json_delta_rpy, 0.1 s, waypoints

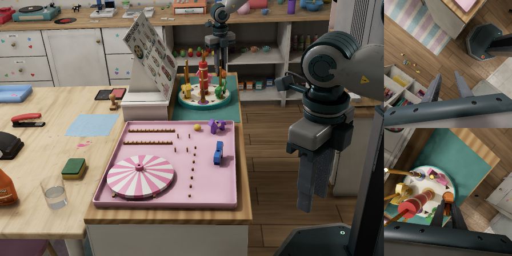R 371 -664 882, 0 0 -100, -94 -34 0, 20. L 397 472 1095, 0 0 -100, -78 -63 0, 42. Base. Camera 647 1000 1570, -7 -86 -50, -99 11 -5

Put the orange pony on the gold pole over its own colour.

{"right": {"position": {"x": 0.8, "y": -0.1, "z": -16.2}, "rotation": {"roll": -0.1, "pitch": 0.2, "yaw": 0.2}, "grip": 0.00}, "left": {"position": {"x": 0.2, "y": 0.9, "z": -0.5}, "rotation": {"roll": -0.2, "pitch": -0.2, "yaw": 0.0}}}
